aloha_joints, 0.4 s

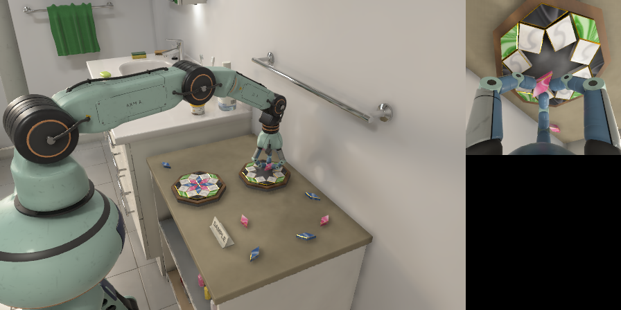R joints -15 78 39 -1 59 -100, 662 175 36, 0 0 -100, -43 90 0, 21, tips 0 -21 132, 15 10 132, -14 9 132. Torso joints 319. Base. Camera 73 -761 732, 37 78 -51, 90 -43 -1
[-0.253, 1.359, 0.677, -0.021, 1.036, -1.753, 0.15, 0.000, -0.021, 0.132, 0.015, 0.010, 0.132, -0.014, 0.009, 0.132, 0.319, 0.000, 0.000, 0.000]

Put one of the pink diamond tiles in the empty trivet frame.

[-0.254, 1.356, 0.691, -0.017, 1.022, -1.755, 0.05, 0.000, -0.016, 0.130, 0.013, 0.006, 0.130, -0.013, 0.005, 0.130, 0.319, 0.000, 0.000, 0.000]
